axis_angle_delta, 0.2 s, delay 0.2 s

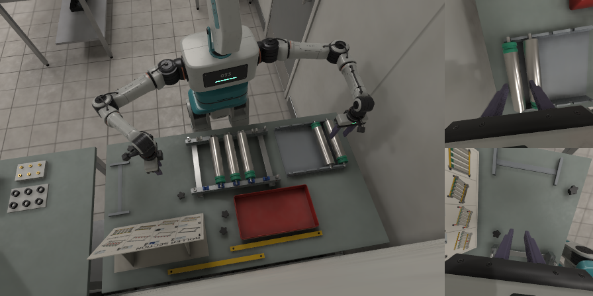R 420 -390 1018, -1 0 -100, -99 11 1, 30. L 458 498 966, 0 -1 -100, -12 -99 1, 58. Base. Camera 914 -221 2127, -42 11 -90, 27 96 -1

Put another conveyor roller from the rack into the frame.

right position: 0.0 0.0 0.0
left position: 0.2 0.9 -2.5; rotation: 0.88 -0.42 -0.22 0.6
base: 0.0 0.0 0.0
